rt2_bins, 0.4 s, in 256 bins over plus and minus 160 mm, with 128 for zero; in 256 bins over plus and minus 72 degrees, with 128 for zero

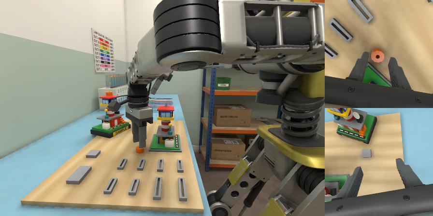R 459 -230 186, 49 8 -87, 17 -99 0, 66. L 467 56 50, 0 0 -100, 61 -79 0, 40. Base. Camera 349 543 274, 8 -97 -22, -100 -8 0

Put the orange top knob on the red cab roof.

0 128 128 128 128 128 128 101 127 128 123 128 128 128 162 128 128 128
